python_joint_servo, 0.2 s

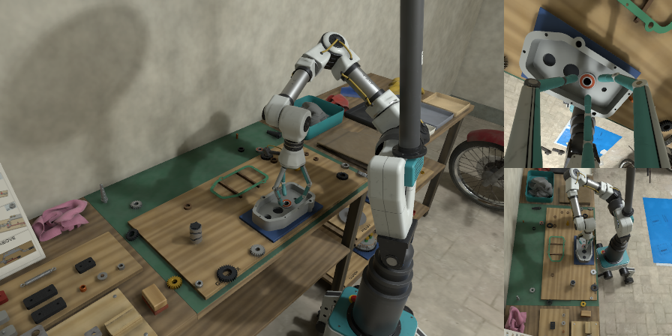R joints 137 14 -108 116 -63 69 16, 369 72 65, 0 0 -100, -24 -97 0, 47, tips 0 -30 199, 26 15 199, -26 15 199. Torso joints 182. Base. Camera -42 1008 872, 42 -71 -56, -85 -53 3
arm.servo_j([2.387, 0.236, -1.886, 2.017, -1.104, 1.212, 0.273])
arm.gripper.move(0.047)
arm.move_thumb(0.000, -0.030, 0.199)
arm.move_index(0.026, 0.015, 0.199)
arm.move_middle(-0.026, 0.015, 0.199)
torso.move(0.182)
base.move(0.000, 0.000, 0.000)

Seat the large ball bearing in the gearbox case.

arm.servo_j([2.367, 0.231, -1.874, 1.999, -1.103, 1.239, 0.182])
